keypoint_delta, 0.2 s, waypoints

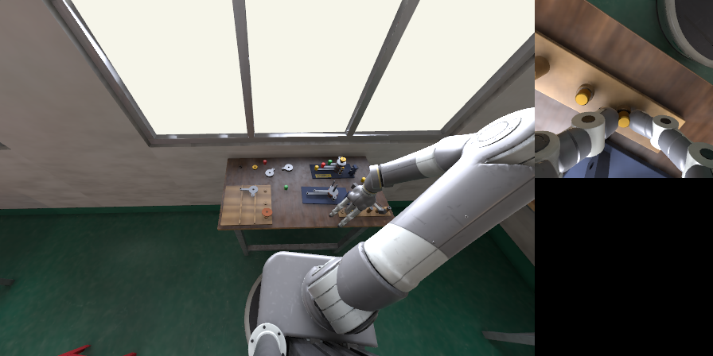R 418 803 395, 0 100 0, -86 0 -51, 7, tips 0 -16 175, 30 105 171, 0 14 177, -30 105 171. Base. Camera 1595, 0 81 59, 100 0 0

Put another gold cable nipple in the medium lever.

R500488499494499497506499504t500506498i500492505m500489496r500490505 B500500500
